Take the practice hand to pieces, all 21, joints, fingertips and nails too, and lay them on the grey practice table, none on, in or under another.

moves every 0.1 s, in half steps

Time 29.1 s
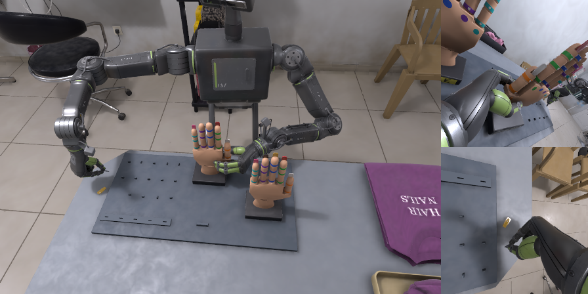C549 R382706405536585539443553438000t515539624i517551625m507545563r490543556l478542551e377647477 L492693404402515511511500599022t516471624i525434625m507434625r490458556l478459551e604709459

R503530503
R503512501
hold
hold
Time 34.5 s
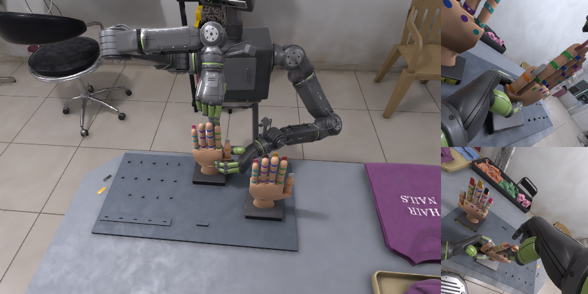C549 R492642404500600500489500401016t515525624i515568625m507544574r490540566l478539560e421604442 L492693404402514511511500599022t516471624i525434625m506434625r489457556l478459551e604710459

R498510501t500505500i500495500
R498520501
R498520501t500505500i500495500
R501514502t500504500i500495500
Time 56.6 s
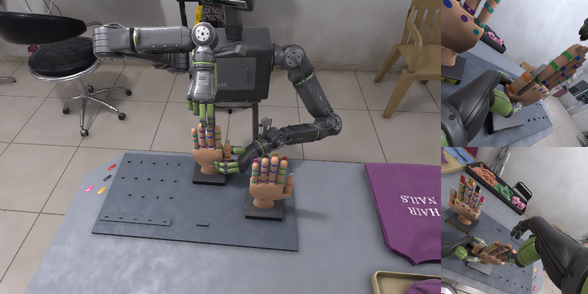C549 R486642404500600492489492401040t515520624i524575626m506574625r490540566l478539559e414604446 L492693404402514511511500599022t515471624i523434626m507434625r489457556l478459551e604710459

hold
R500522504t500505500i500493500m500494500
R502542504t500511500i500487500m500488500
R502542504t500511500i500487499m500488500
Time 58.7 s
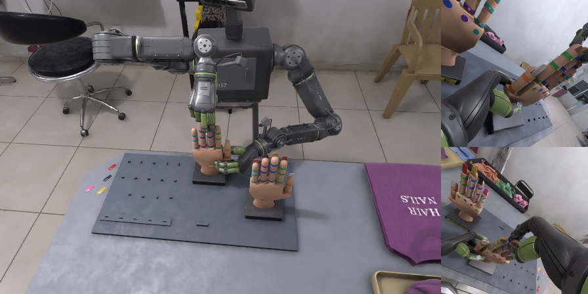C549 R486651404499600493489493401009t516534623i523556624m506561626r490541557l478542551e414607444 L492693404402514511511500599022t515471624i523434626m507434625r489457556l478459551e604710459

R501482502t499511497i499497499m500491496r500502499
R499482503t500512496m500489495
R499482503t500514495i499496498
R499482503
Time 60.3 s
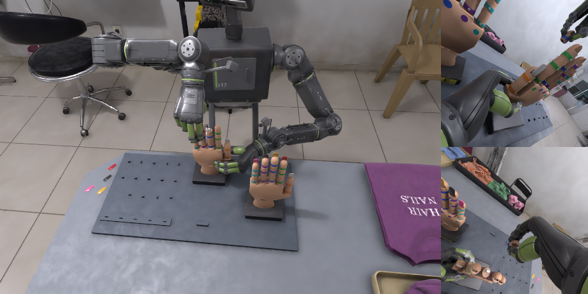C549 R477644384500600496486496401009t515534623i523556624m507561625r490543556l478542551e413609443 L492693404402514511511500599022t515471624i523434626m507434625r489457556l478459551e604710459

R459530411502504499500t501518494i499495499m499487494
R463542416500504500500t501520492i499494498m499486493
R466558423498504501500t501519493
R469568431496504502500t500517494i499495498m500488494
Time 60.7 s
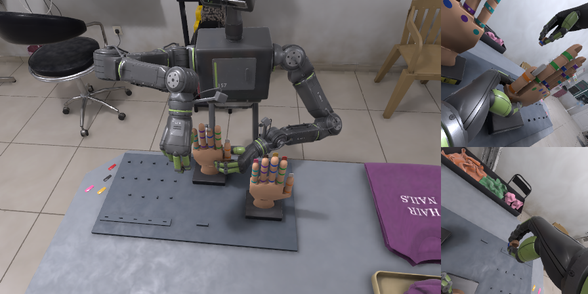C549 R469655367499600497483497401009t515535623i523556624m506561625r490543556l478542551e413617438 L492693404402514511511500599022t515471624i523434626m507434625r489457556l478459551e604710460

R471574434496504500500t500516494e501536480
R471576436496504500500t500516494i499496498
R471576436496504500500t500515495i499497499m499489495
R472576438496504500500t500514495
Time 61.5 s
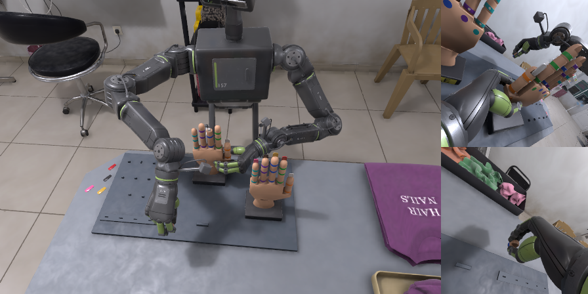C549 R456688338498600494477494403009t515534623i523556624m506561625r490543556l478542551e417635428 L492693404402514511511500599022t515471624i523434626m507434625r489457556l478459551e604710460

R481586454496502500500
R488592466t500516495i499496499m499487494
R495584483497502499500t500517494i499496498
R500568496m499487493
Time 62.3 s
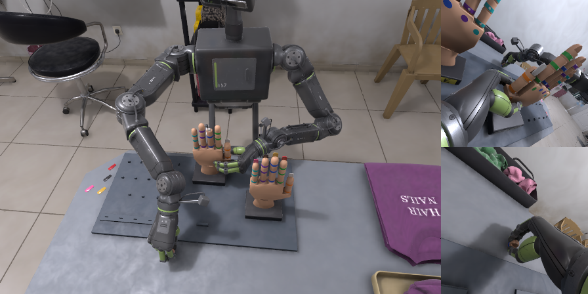C549 R453713332498600492476492403009t515534623i524556624m506561625r490543556l478542551e422649424 L492693404402514511511500599022t515471624i523434626m507434625r489457556l478459551e604710460

R501498502
hold
Rt500512496i499498499m499489495
Rt500513496
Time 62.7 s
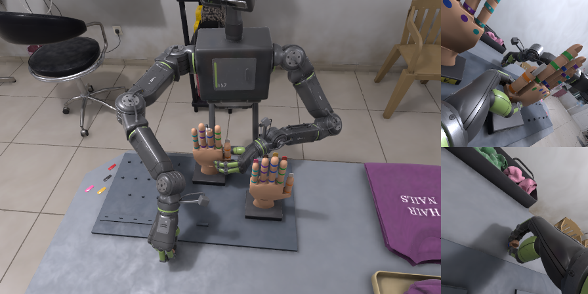C549 R453713332498600492476492403009t515534623i523556624m506560625r490543556l478542551e422650424 L491693404402514511511500599022t515471624i525434625m505434625r489457556l478459551e604710460

hold
R501496502i499497499
Rt500514496
Rm500488494
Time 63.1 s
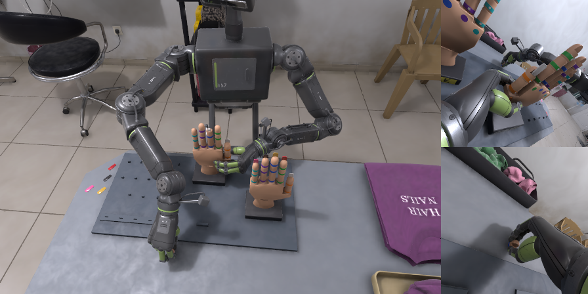C549 R454713332498600492476492403009t515534624i523556624m506561625r490543556l478542551e422649424 L491693404402514511511500599022t515471624i525434625m505434625r489457556l478459551e604709460

hold
Rt500513496
R501498502t500507498i500499500m500494498
Rt500501500i500501500m499500500
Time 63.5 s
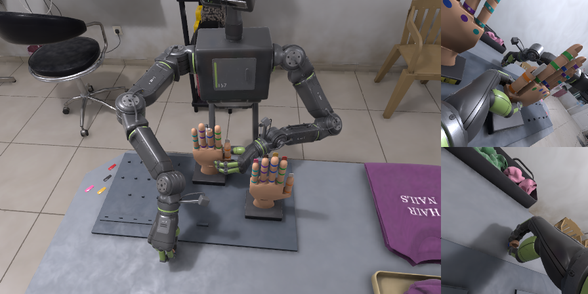C549 R454713332498600492476492403010t515534624i523556624m506561625r490543556l478542551e422649424 L491693404402514511511500599022t515471624i525434625m505434625r489457556l478459551e604709460

R501500502t500498500i500502500m500502500
Rt500496500i500504500m500504500
Rt500489500i501512501m500510500r500499502l500499501
Rt500486500i500515501m500513500r500497503l501497503
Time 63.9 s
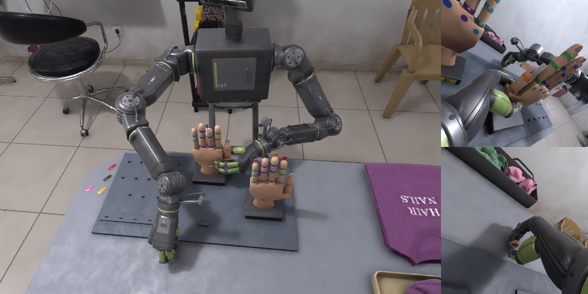C549 R454713332498600492476492403026t515526624i524565625m506569626r490542557l478541551e422650424 L491693404402514511511500599022t515471624i525434625m505434625r489457556l478459551e604709460

R499490503t500491500m500508499r500498506l500498505
R499474503m501503500r500499504
R500452504r500500503l500500502
R503430507r500500502l501500502
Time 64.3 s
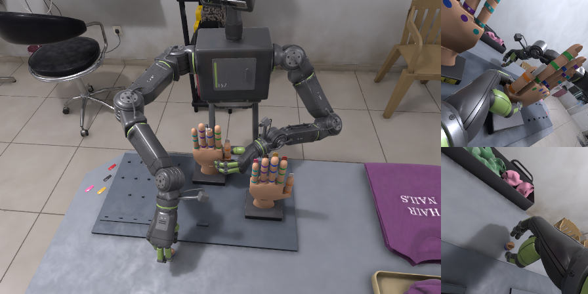C549 R454706332498600492476492403039t515520624i523573625m506574626r490540562l478539556e422647424 L491693404402514511511500599022t515471624i525434625m505434625r489457556l478459551e604709460

R507416521r500500502
R513408542501498502500r500500502
R519408561501496502500r500500502l500500502
R523412571500494500500r500500502e468444528
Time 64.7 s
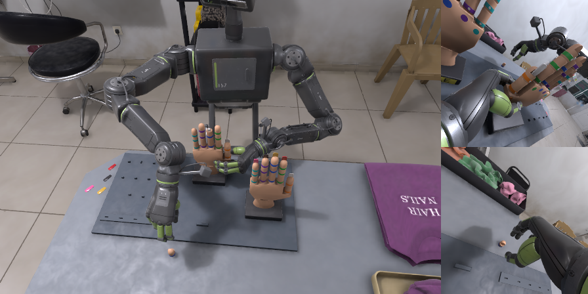C549 R457687342498600492478491403039t515520624i523573625m507574626r490540565l479539558e416637428 L491693404402514511511500599022t515471624i525434625m505434625r489457556l478459551e604709460

R524418574r500500502l500500502
R525420576502496499500
R526418578503494501500
R526418578503494501500
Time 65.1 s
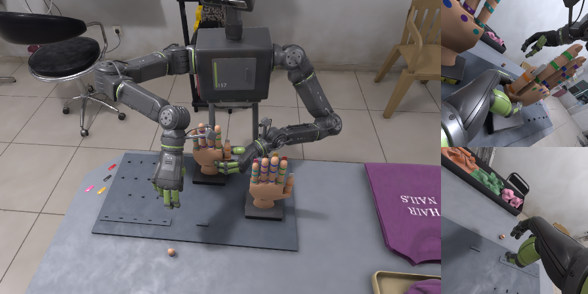C549 R463670357498600492482491402039t515520624i523573625m507574626r490540566l479539560e410627435 L491693404402514511511500599022t515471624i525434625m505434625r489457556l478459551e604709460

R528418577502496499500
R528418577502496499500
R528420577501494502500
R526420578501494502500
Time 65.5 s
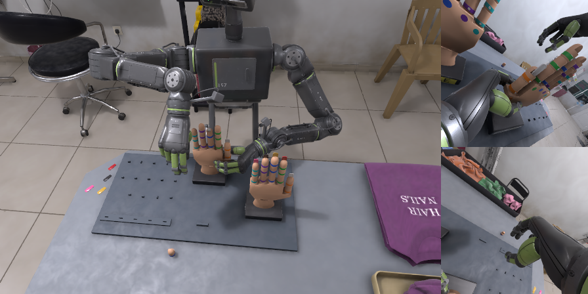C549 R469653374498600491486491401039t515520624i523573625m507574626r490540566l479539560e408618441 L491693404402514511511500599022t515471624i525434625m505434625r489457556l478459551e604709460

R528430584502496499500
R532442593502496499500e503458527
R534462598e504462526
R536482598e504470520
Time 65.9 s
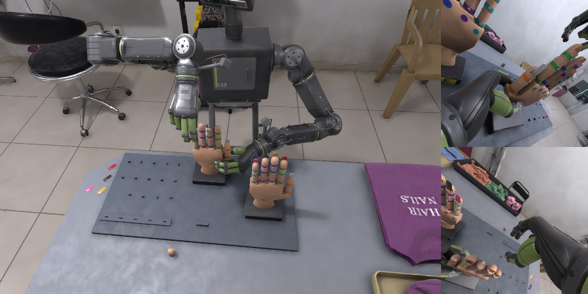C549 R475643393499600491488491401039t515520624i523573625m507574626r490540566l479539560e408610447 L491693404402514511511500599022t515471624i525434625m505434625r489457556l478459551e604709459

R531498585502498499500e505480513
R522506563
R513508538
R507504517
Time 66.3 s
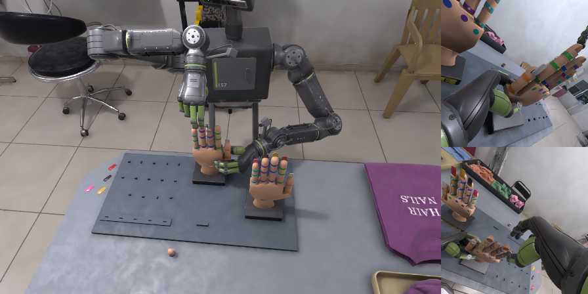C549 R480644404499600492489492401039t515520624i523573625m507574626r490540566l479539560e409607449 L491693404402514511511500599022t515471624i525434625m505434625r489457556l478459551e604709459

R502500506
hold
hold
R502502506
R504508509
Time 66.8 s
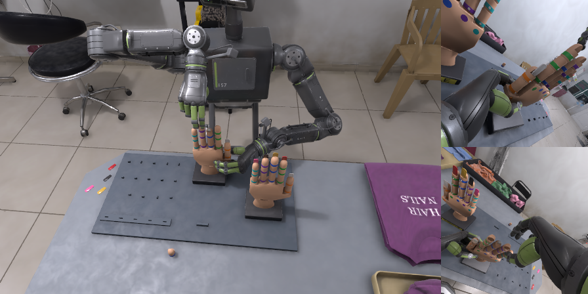C549 R480645405499600492489492401039t515520624i523574625m507574626r490540566l479539560e409607449 L491693404402514511511500599022t515471624i525434625m505434625r489457556l478459551e604709459

R503522507 Lt500472489i496519493m500514495
R502534504
R501536502
R499528503
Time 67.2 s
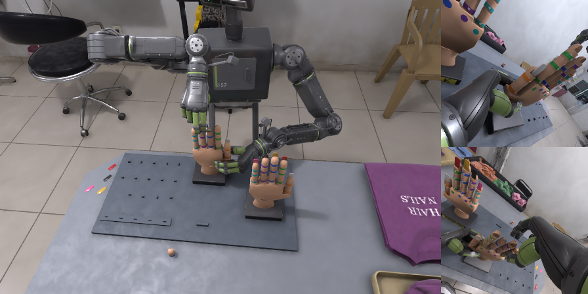C549 R480652405499600492489492401039t515520624i523574625m507574626r490540566l479539560e408609447 L491693404402514511511500599022t515471624i524434625m506434625r489457556l478459551e604709459

R499514503
hold
R501498502
hold
Rt500505500i500494500m500493500
Rt500511500i500488500m500487500
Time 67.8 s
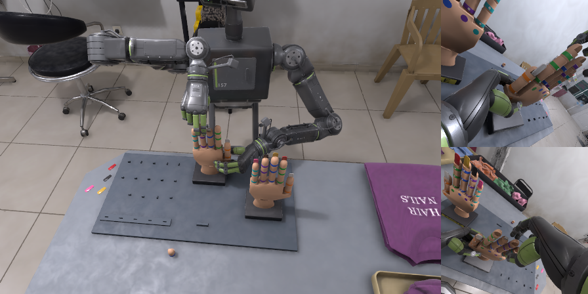C549 R480653405499600492488492401033t515522624i523570625m507570626r490540566l479539560e408609447 L491693404402514511511500599022t515471624i524434625m506434625r489457556l478459551e604709459

Rt500511500i500488500m500487499
Rt500510501i500495500m500494500
Rt500503501i500495500m500499500
Rt500503500
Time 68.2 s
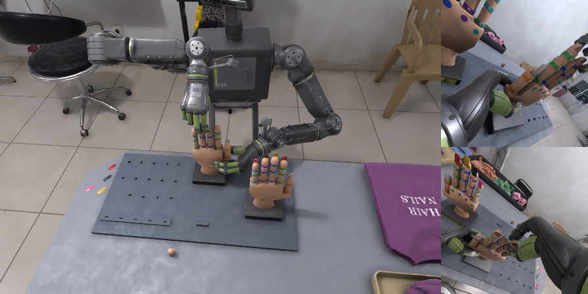C549 R480653405499600492489492401015t515532625i523560626m507563626r490540566l479539560e408609447 L491693404402514511511500599022t515471624i524434625m506434625r489457556l478459551e604709459

Rt500506498i500497499m499495498
Rt501517494i499493497m499490496r500500497l500500498
Rt502524490i498489495m499486494l501500497
Rt502522491i498491496r500500497
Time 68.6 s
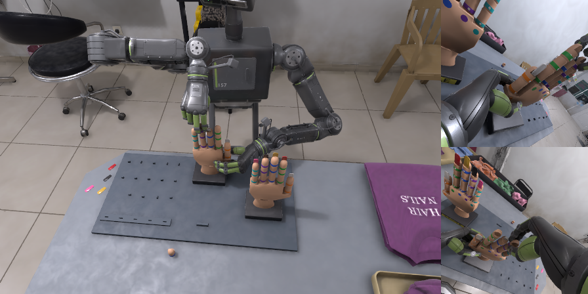C549 R480653405499600492489492401008t516536624i523557624m506561625r490540564l479539557e408609447 L491693404402514511511500599022t515471624i524434625m506434625r489457556l478459551e604709459

Ri499491497m500486494r500500497l501501497
Rt501521491r500500497
Rr500500497l500500498
Rt501520492i498493497m499487494r500500497l500500498
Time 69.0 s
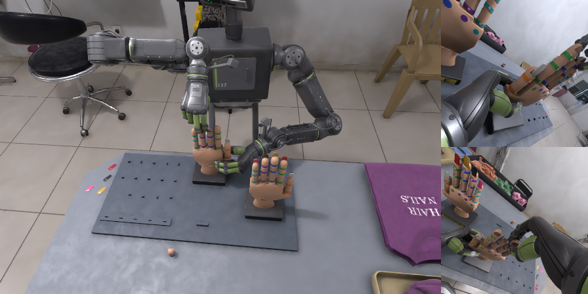C549 R480653405499600492488492401007t516536623i524555624m507561625r490540560l479540555e408609447 L491693404402514511511500599022t515471624i524434625m506434625r489457556l478459551e604709459

Rt500518493i498494498m499488495l500500498
R501496502t500516494i498495498m499489495r500501497l500501498
R501492502t500515494i499496498l500501498
R501488502t500514495m499490496
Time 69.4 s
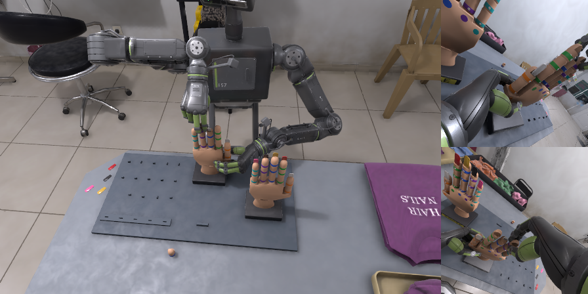C549 R480653405499600493489493401008t516536624i523556624m507561625r490541557l479541552e408609447 L491693404402514511511500599022t515471624i524434625m506434625r489457556l478459551e604709459

R501484502r499501499l500501499
R500482504t500515495m499488495
R500482504r500502499
R501482502
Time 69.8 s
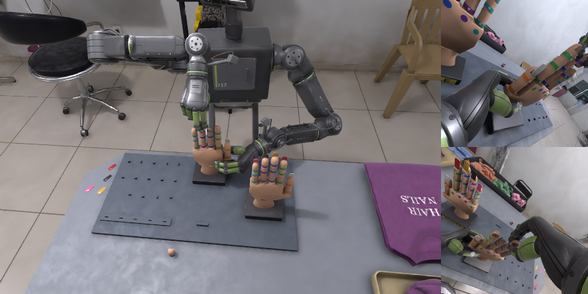C549 R480650405500600492489492401008t516535624i523556624m506561626r490542556l478542551e408608447 L491693404402514511511500599022t515471624i524434625m506434625r489457556l478459551e604709459

R501484502
R501478502
R499472503
R499480503
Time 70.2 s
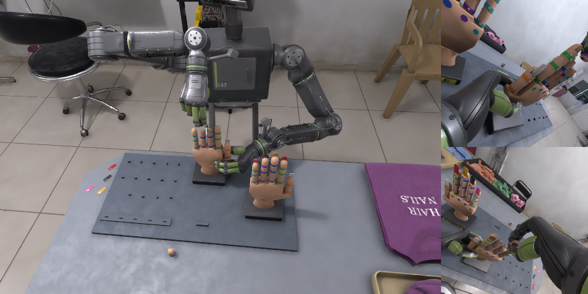C549 R480645405500600492489492401008t516535624i523556624m506561626r490543556l478542551e409607448 L491693404402514511511500599022t515471624i524434625m506434625r489457556l478459551e604709459

R501492502
R501498502
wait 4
R499500503t499515495i499497500
hold
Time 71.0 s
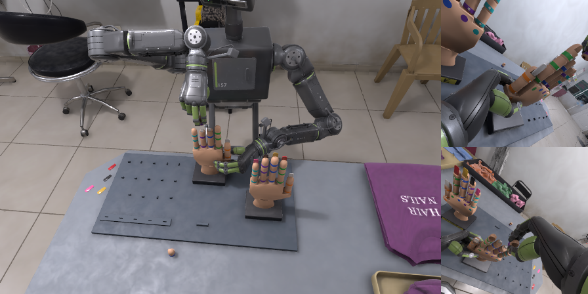C549 R480645405499600492489492401008t516535624i523556624m506561626r490543556l478542551e409607448 L491693404402514511511500599022t515471624i524434625m506434625r489457556l478459551e604709459

hold
Rt499514495m500489495
Rt499512496i500498499m500490496
R495496493t499510496m500491496
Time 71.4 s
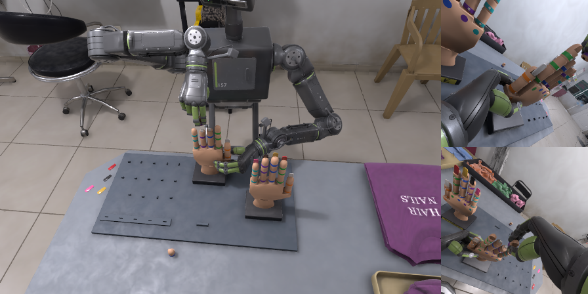C549 R480645405499600492489492401008t515535624i523556625m507561626r490543556l478542551e409607448 L491693404402514511511500599022t515471624i524434625m506434625r489457556l478459551e604709459

R488494477t499510497i500499499
R476494453503502501500e493508499
R467492431504504500500t499512496m499489495e494512496
R459496417504506498500t499514495i499498500e495520489
